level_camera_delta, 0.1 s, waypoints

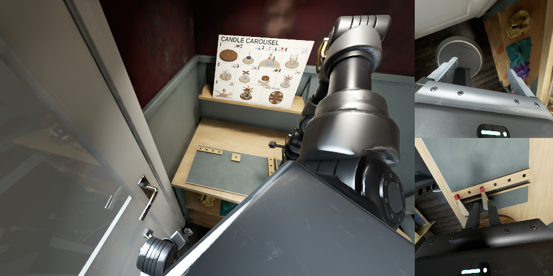R 355 618 378, 1 100 0, 29 0 96, 18. L -110 689 90, 9 97 24, 72 -23 66, 110. Base. Head -38 47. Camera 749, 0 73 69, 100 0 0

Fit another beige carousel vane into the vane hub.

R493519498500503500500 L500501500501501500500 B500500500 E501500
